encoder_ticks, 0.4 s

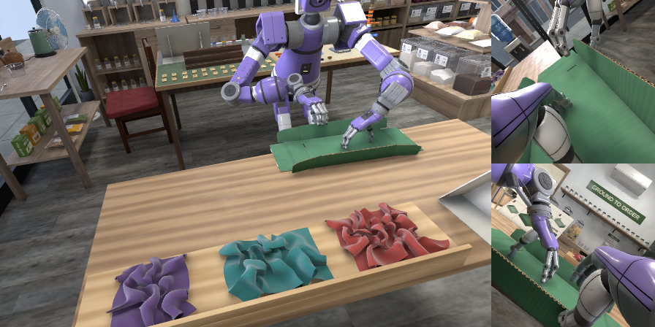R joints 56 46 -62 139 -17 -72 68, 464 -76 74, 52 10 -85, 83 16 53, 51, tips 14 13 125, 21 79 125, 4 79 125, -12 80 122. L joints 86 26 -57 74 87 -72 -56, 558 47 15, 2 -2 -100, -1 100 -2, 96, tips 15 8 122, 21 -106 124, 1 -106 125, -13 -107 122. Torso joints 381. Base. Camera 1519 -514 658, -82 9 -57, 16 98 -7
2687,2572,1343,3626,1853,1226,2820,51,14,13,125,21,79,125,4,79,125,-12,80,122,3027,2349,1405,2894,3037,1224,1413,96,15,8,122,21,-106,124,1,-106,125,-13,-107,122,381,0,0,2048

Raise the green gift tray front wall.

2690,2570,1345,3622,1854,1225,2820,34,16,27,123,21,79,125,4,79,125,-12,81,122,3029,2342,1391,2879,3023,1217,1416,85,16,8,123,21,-106,124,3,-98,127,-13,-107,122,380,0,0,2048
